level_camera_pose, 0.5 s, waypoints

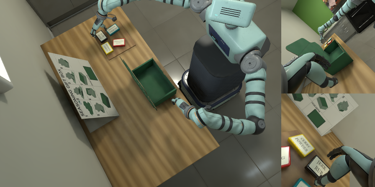R -364 1251 852, 0 100 0, -81 0 -58, 68, tips 13 -1 105, 18 79 105, 3 79 105. L 95 1175 339, -15 98 14, 68 21 -70, 36, tips 13 -15 104, 18 -63 105, 3 -64 105. Base. Camera 2190, -8 94 33, 100 9 0
R409813463500600500419500442068t500500500i500500500m500500500 L524794335485598514568521430036t500500500i500500500m500500500 B500500500

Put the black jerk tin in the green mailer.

R408821463 Lt500500499
